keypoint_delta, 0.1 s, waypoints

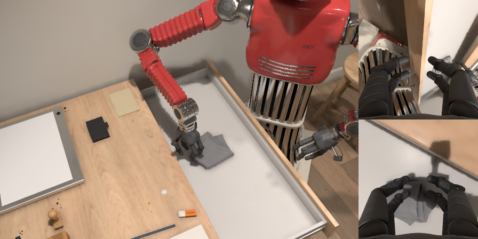R -14 1217 851, 3 99 -11, -79 9 61, 36, tips 19 -26 146, 18 26 146, -18 26 147, -18 -26 147. L 416 1156 792, -58 81 6, -77 -53 -34, 39, tips 19 27 146, 18 -27 146, -18 -28 146, -18 28 146. Camera 1793, -3 76 65, 100 4 0

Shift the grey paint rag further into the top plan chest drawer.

R500529500504500497497501502i500500500m500500500r500500500 L500500501497498498504503501m500499500r500500500
